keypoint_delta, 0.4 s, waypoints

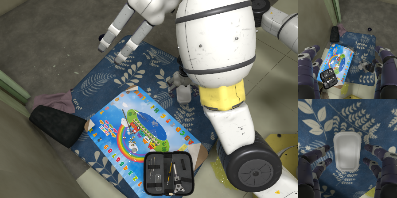R 123 1293 728, 0 100 0, 100 0 1, 129, tips 29 -77 234, 29 77 234, -29 76 235, -29 -77 235. L -99 479 513, -51 82 26, 47 1 88, 202, tips 29 117 235, 29 -117 235, -29 -117 235, -29 117 235. Camera 1454, -8 88 46, 100 9 0

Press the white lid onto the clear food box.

R501489500506501501497501501t500500500m500501500r500500500 L500500500
